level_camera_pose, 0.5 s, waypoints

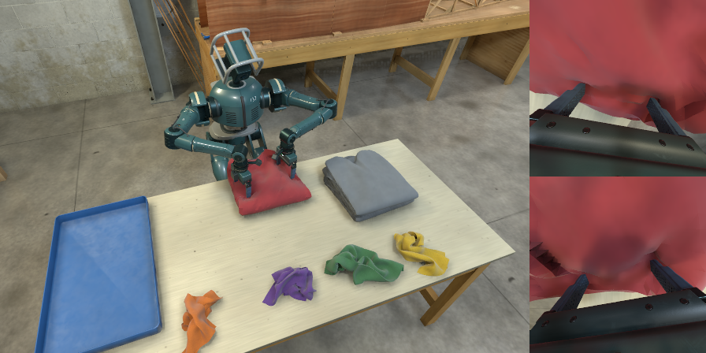R -106 1093 1043, -1 100 0, 54 0 -84, 109. L 105 1100 1174, -1 100 1, -54 -1 84, 110. Base. Camera 1938, 0 70 71, 100 0 0
R473773511499600500554500416109 L526775544499600501446499584110 B500500500

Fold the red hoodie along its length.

R473774511499600500554500416110 L526776544500600501446499584110 B492500500
